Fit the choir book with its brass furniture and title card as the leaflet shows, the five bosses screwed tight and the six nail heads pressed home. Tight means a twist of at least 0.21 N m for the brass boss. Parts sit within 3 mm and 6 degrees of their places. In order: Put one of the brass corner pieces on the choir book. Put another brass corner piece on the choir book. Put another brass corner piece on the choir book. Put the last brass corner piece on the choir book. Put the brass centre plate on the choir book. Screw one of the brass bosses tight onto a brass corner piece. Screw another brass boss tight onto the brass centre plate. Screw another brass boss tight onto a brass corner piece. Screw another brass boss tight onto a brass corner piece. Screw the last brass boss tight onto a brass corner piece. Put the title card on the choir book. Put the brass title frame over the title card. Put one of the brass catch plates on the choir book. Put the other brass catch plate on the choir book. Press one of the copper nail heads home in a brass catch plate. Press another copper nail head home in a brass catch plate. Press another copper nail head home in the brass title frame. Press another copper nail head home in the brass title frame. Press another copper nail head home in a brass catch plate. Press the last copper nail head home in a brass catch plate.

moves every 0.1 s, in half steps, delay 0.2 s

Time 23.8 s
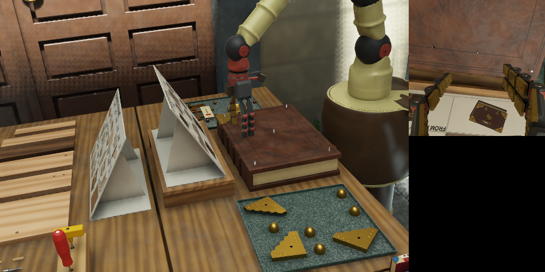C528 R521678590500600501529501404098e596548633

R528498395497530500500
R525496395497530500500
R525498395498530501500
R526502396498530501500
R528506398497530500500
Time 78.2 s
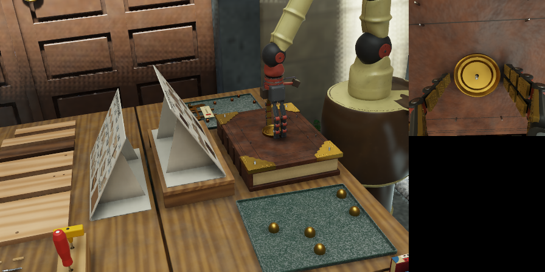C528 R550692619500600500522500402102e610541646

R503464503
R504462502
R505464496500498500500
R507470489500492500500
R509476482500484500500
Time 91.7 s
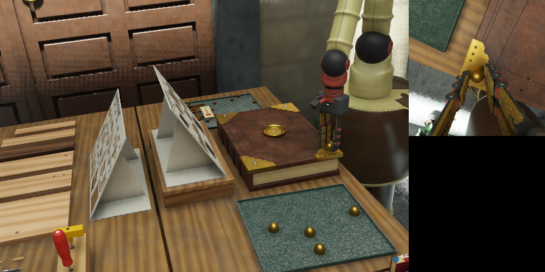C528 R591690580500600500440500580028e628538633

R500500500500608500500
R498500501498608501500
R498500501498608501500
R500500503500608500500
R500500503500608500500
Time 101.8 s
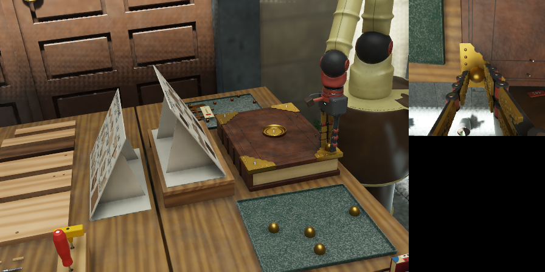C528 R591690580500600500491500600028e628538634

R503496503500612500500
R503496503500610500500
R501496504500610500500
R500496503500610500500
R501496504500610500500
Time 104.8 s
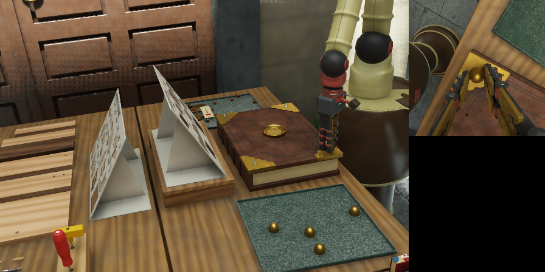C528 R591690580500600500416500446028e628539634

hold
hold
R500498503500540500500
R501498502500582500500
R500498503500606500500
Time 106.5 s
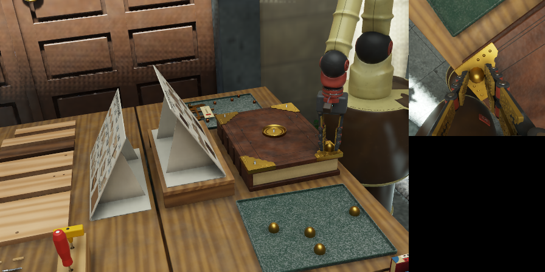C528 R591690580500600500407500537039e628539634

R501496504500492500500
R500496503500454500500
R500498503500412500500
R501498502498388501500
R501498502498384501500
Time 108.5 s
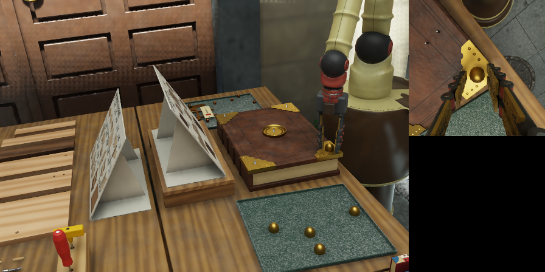C528 R591690580500600500597500476039e628539634

R500496503498384501500
R501498502498384501500
R501498502500382500500
R501496502500382500500
R500496503500384500500
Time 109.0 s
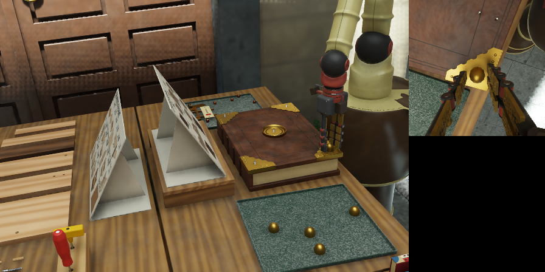C528 R591690580500600500563500578039e628539634

R501498504500384500500
R503498503500384500500
R503496503500384500500
R501496502500392500500
R500496503500428500500
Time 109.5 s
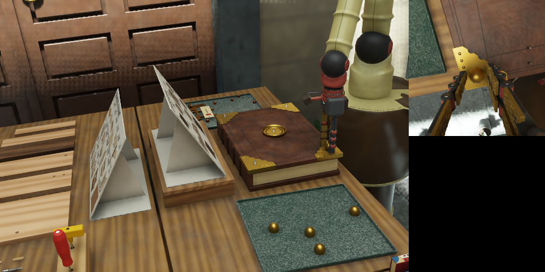C528 R591690580500600501466500594039e628539634

hold
hold
hold
R503498503500500500485
hold
hold
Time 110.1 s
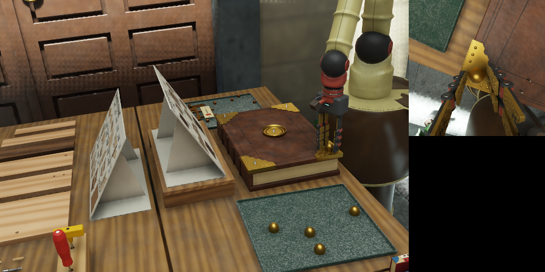C528 R591690580500600501439499579039e628539634

hold
R500496503
hold
hold
hold
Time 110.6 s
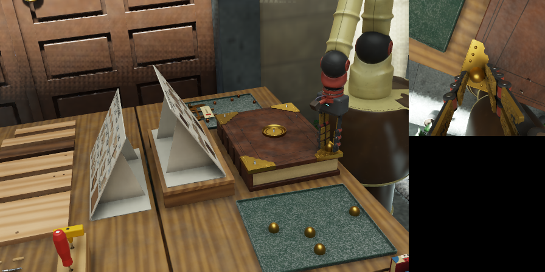C528 R591690580500600501439499579029e628539634

hold
R500496503498500501495
hold
hold
hold
hold
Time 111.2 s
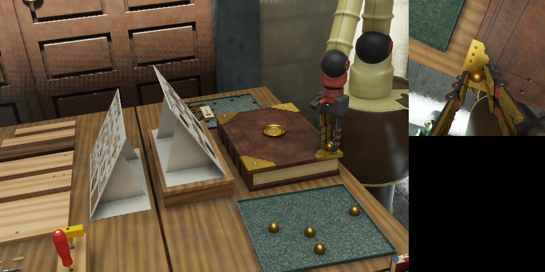C528 R591690580500600500439500579029e628539634

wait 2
R500496503500546500500
R500496503500592500500
R500496503500616500500
R500496503500616500500
R500496503500616500500
R500496503500616500500
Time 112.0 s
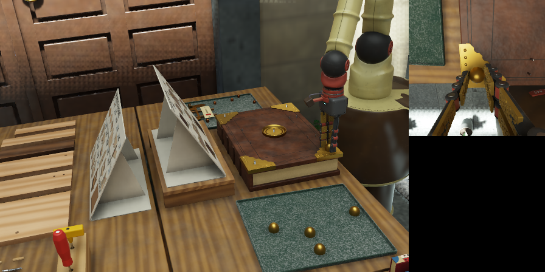C528 R591690580500600500495500600029e628539634

R500496503500616500500
R501496504500610500500
R503496503500572500500
R503496503500530500500
hold
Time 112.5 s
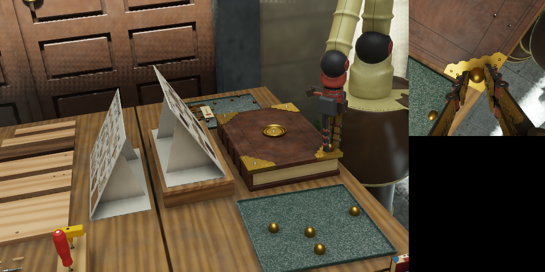C528 R591690580500600500580500560028e628539634

hold
R503496503500544500500
R501496502500590500500
R501496502500614500500
R501496502499608498500
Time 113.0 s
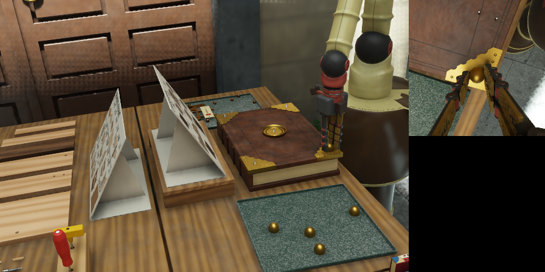C528 R591690580500600500596500529028e628539634

R501496502499572498500
hold
hold
hold
R501496502500546500500
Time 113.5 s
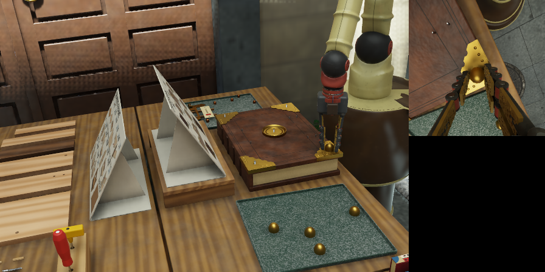C528 R591690580500600500597500477028e628539634

R501496502500592500500
R500496503497614500500
R500496503497608500500
R500496503498572501500
R500496503500530500500
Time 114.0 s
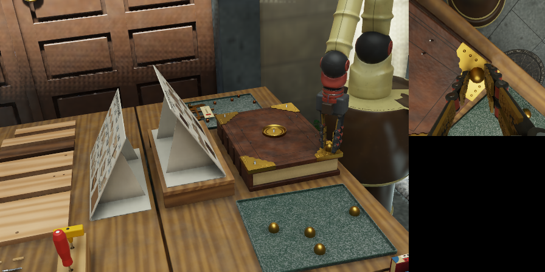C528 R591690580500600500567500426028e628539634

hold
hold
R500496503500544500500
R501496502498590501500
R501496502498614501500
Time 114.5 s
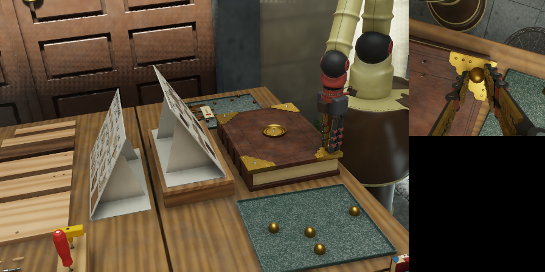C528 R591690580500600500541500409028e628539634

R500496503498610501500
R500496503500572500500
hold
R500496503498504501500
hold
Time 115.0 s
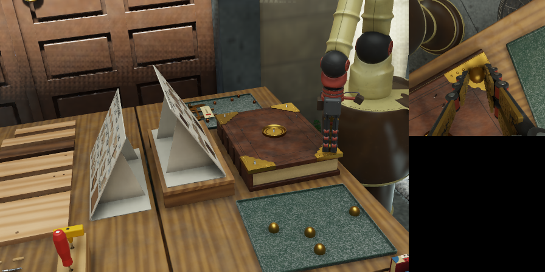C528 R591690580500600500470500404028e628539634

hold
R498496501500544500500
R498496501500590500500
R498496501498616501500
R498496501498610501500
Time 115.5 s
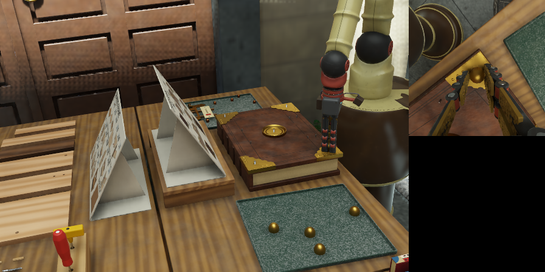C528 R591690580500600501444501417028e628539633

R498496501498572501500
hold
hold
hold
R498496501500544503500
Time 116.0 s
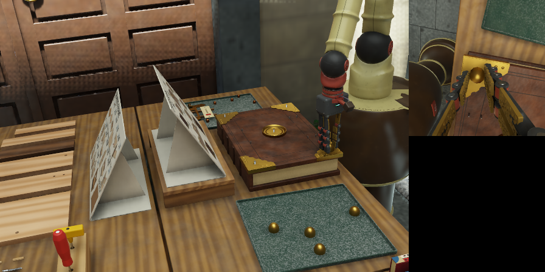C528 R591690580500600500410501457028e628539634

R498496501500590503500
R498496501498614501500
R500496503498610501500
R500496503500572500500
R500496503501530502500
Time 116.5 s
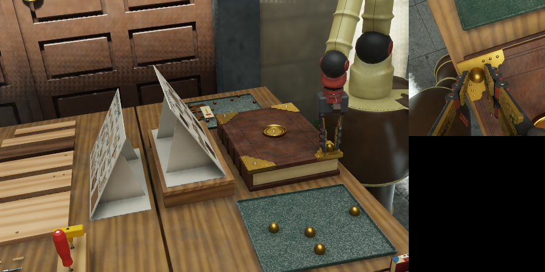C528 R591690580500600500403500524028e628539634

hold
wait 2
R500494503
R500494503498498501514
R500494503498498501510
hold
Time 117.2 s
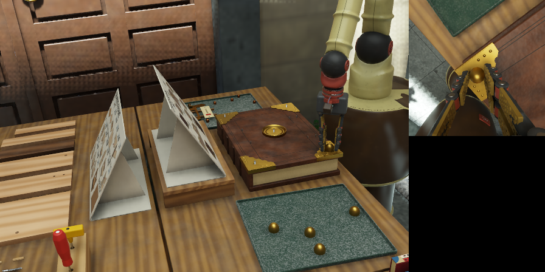C528 R591690580500600500407500537028e628539634

hold
hold
hold
R503498503500492500500
R503496503500454500500
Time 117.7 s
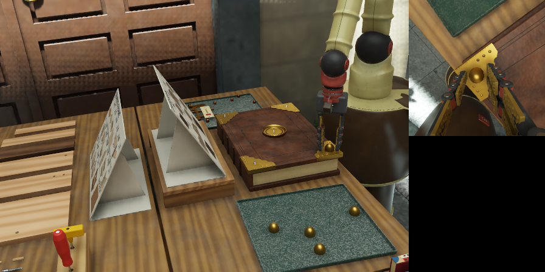C528 R591690580500600500407500536038e628539634

R503496503500412500500
R501496502500390500500
R500498503500384500500
R500498503500384500500
R501496504500384500500
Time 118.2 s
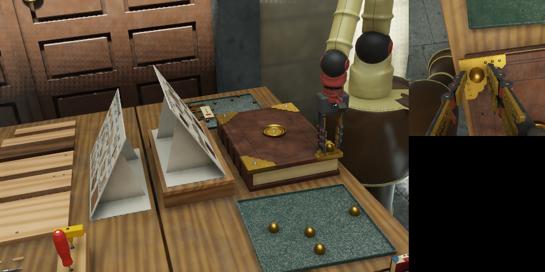C528 R591690580500600500410500457038e628539634

R503496503500384500500
R503496503500384500500
R501498504500384500500
R500496503500382500500
R500498503500382500500
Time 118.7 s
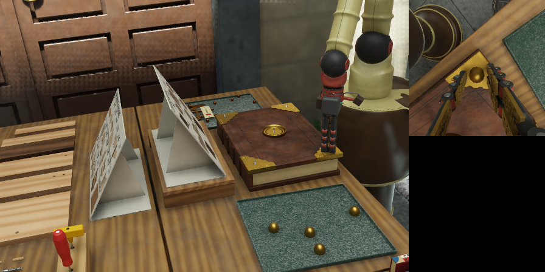C528 R591690580500600500479500402038e628539634

R501498502500384500500
R503498503500384500500
R503496503500384500500
R501496504500384500500
R500496503500384500500
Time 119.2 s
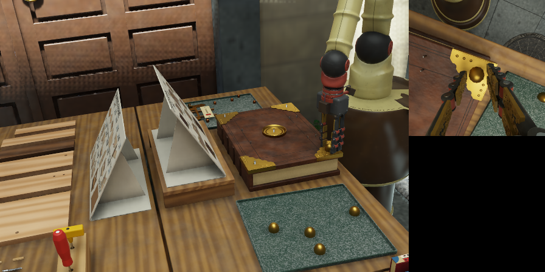C528 R591690580500600500573500432038e628539634

R500496503500384500500
R500496503500384500500
R501496502500384500500
R501496502500384500500
R501496502500384500500
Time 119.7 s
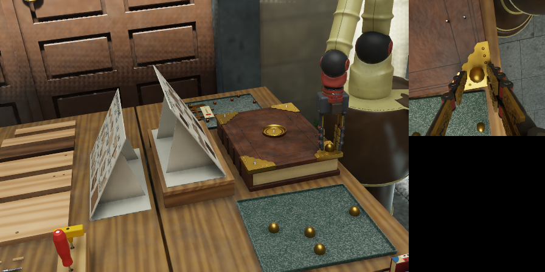C528 R591690580500600500596500527038e628539634

R500496503499382498500
R500498503499382498500
R500498503498384501500
R503498503498384501500
R503496503500384500500
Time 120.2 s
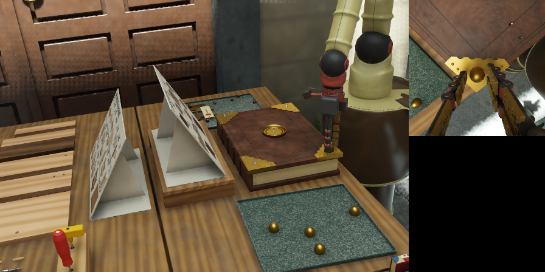C528 R591690580500600500527500596038e628539634

R503496503500384500500
R500496500500392500500
R501498502500428500500
hold
hold
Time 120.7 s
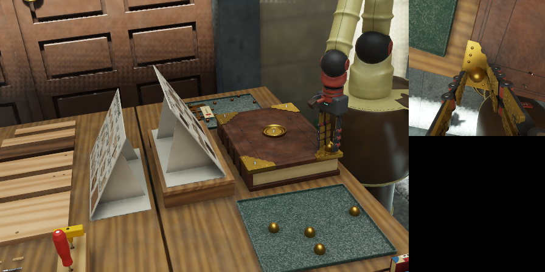C528 R591690580500600501440500580038e628539634

hold
R500496503500500500485
hold
hold
hold
hold
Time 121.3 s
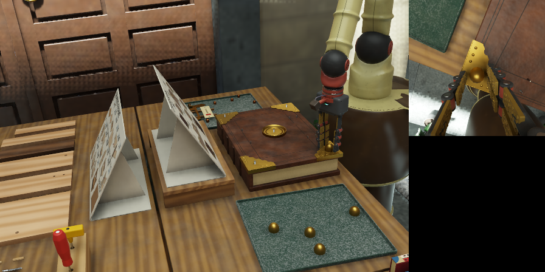C528 R591690580500600501439500579032e628539634

hold
hold
hold
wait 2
R503498503498546501500
R503498503498592501500
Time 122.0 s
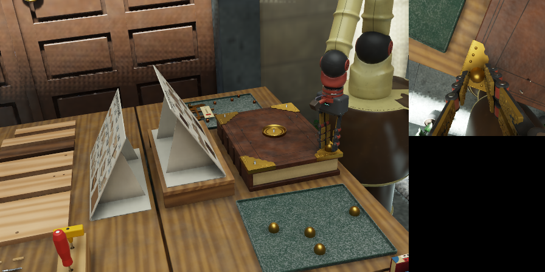C528 R591690580500600501440500580029e628539634

R501498504500616500500
R501498504502616499500
R501498504500616500500
R503498503500616500500
R503498503500616500500
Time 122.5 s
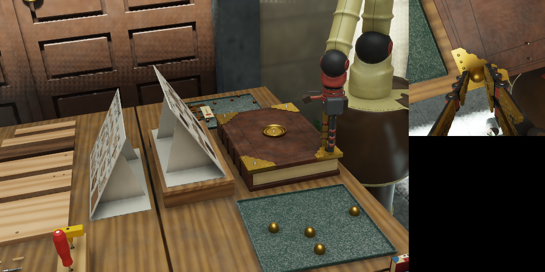C528 R591690580500600500525500597029e628539634

R503498503499616498500
R503498503500616500500
R501498502500618500500
R501498502500618500500
R501498502499610498500
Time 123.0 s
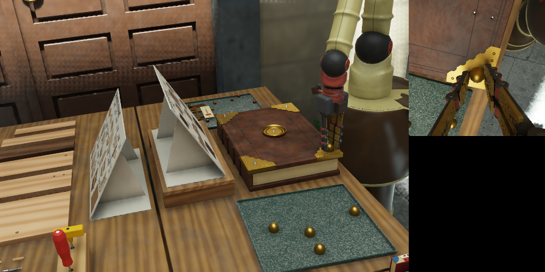C528 R591690580499600500598501519029e628539634

R501498502499572498500
R500496500497530500505
hold
R500496500
hold
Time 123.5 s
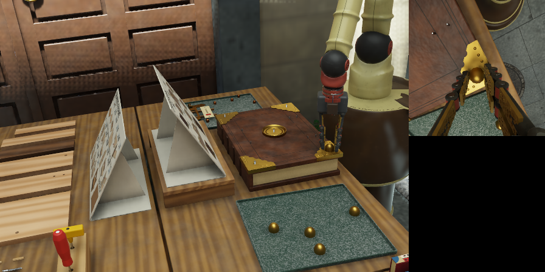C528 R591690580500600500597500477028e628539634

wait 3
R500496500500524500500
R500496500500542500500
R500496500500536500500
hold
hold
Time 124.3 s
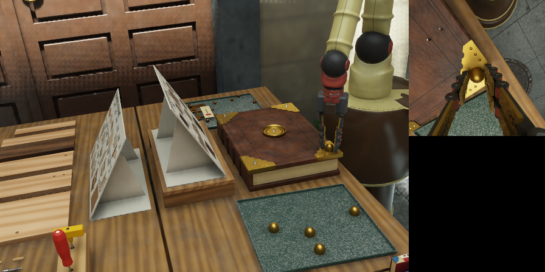C528 R591690580500600500591500459029e628539634

hold
R503498503498500501490
hold
hold
hold
hold
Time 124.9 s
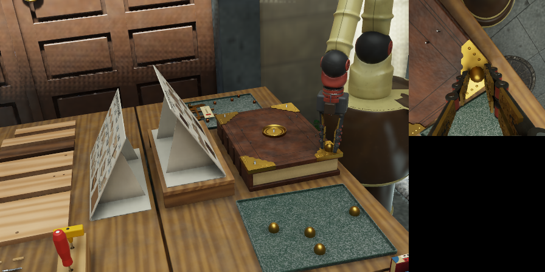C528 R591690580499600499591501458028e628539634

hold
R503496503500508497500
R503496503500524497500
R503496503499536498500
R503496503500542500500
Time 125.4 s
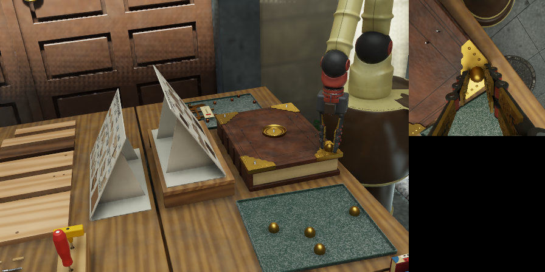C528 R591690580500600500588500452028e628539634

R501496502500534500500
hold
hold
hold
R501496502499502498515
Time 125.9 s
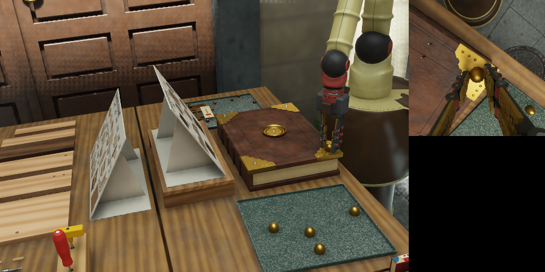C528 R591690580500600500576501435028e628539634

R501496502499502498514
hold
hold
hold
hold
hold
